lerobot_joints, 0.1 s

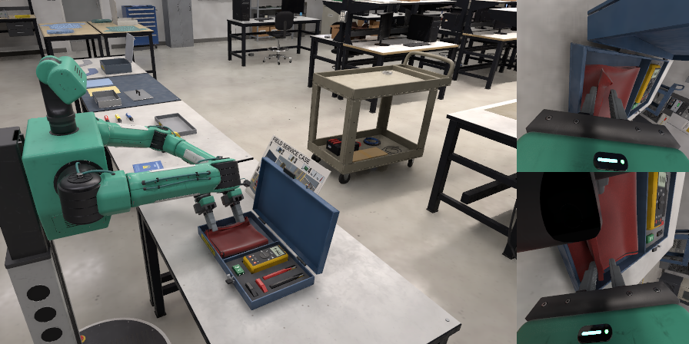R joints 87 -2 -119 89 -95 103 -93, 493 -34 41, 6 -67 -74, 7 -74 67, 24. L joints 67 29 -87 88 -86 44 53, 612 -22 41, 5 -67 -74, 7 -74 67, 24. Torso joints 685. Base. Camera 113 -1226 942, 38 80 -46, 91 -42 2
{"right_j1.pos": 87.1, "right_j2.pos": -1.5, "right_j3.pos": -118.6, "right_j4.pos": 89.2, "right_j5.pos": -95.2, "right_j6.pos": 103.4, "right_j7.pos": -92.6, "right_grip.pos": 22, "left_j1.pos": 66.6, "left_j2.pos": 28.7, "left_j3.pos": -87.3, "left_j4.pos": 88.0, "left_j5.pos": -85.9, "left_j6.pos": 44.1, "left_j7.pos": 53.1, "left_grip.pos": 22, "t1.pos": 685.5, "forward.pos": 0.0, "left.pos": 0.0, "turn_left.pos": 0.0}

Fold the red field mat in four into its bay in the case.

{"right_j1.pos": 87.4, "right_j2.pos": -1.8, "right_j3.pos": -118.9, "right_j4.pos": 89.1, "right_j5.pos": -94.8, "right_j6.pos": 103.1, "right_j7.pos": -92.5, "right_grip.pos": 22, "left_j1.pos": 66.7, "left_j2.pos": 28.9, "left_j3.pos": -87.2, "left_j4.pos": 88.1, "left_j5.pos": -85.8, "left_j6.pos": 44.2, "left_j7.pos": 53.1, "left_grip.pos": 22, "t1.pos": 689.0, "forward.pos": 0.0, "left.pos": -0.1, "turn_left.pos": 0.0}
